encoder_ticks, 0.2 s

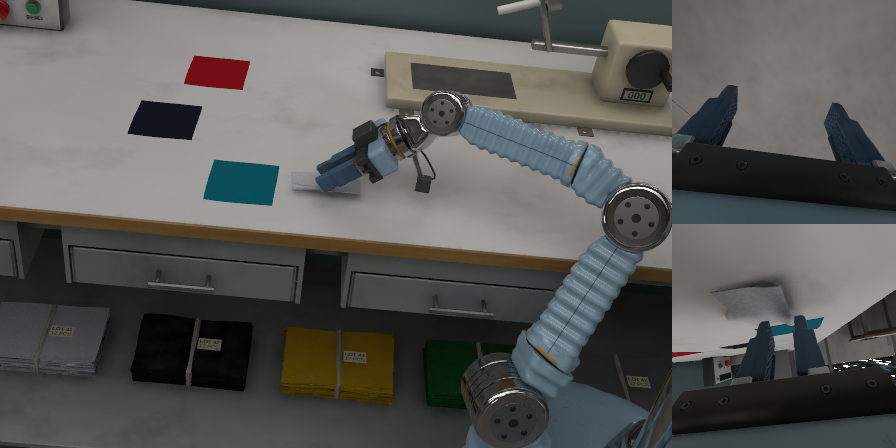R joints 39 -44 -32 108 -2 48 -36, 76 -611 879, 54 -55 -64, 73 69 1, 24. L joints -28 13 -4 59 -19 115 17, 424 202 956, 0 0 -100, 0 100 0, 94. Torso joints 250. Camera 981 214 1768, -59 -51 -63, -72 69 11
2487,1542,1685,3273,2026,2589,1637,24,1734,2192,2004,2721,1828,3359,2236,94,250

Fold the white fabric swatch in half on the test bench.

2544,1615,1723,3188,2025,2696,1713,24,1734,2192,2004,2721,1828,3359,2236,94,250
